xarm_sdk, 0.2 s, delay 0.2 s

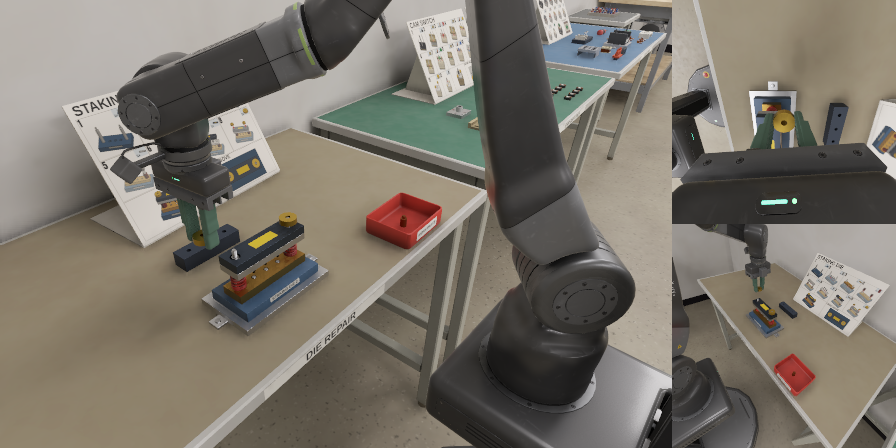R 502 268 153, 0 0 -100, 99 16 0, 29. Base. Camera -36 546 544, 57 -61 -54, -73 -68 0
arm.set_servo_cartesian([501.6, 267.9, 152.7, -179.9, 0.1, 99.0])
arm.set_gripper_position(222)
base.move(0.0, 0.0, 0.0)

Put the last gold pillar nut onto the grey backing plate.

arm.set_servo_cartesian([475.7, 235.6, 150.2, -179.8, 0.2, 113.6])
arm.set_gripper_position(0)
base.move(-0.1, 0.1, 0.0)
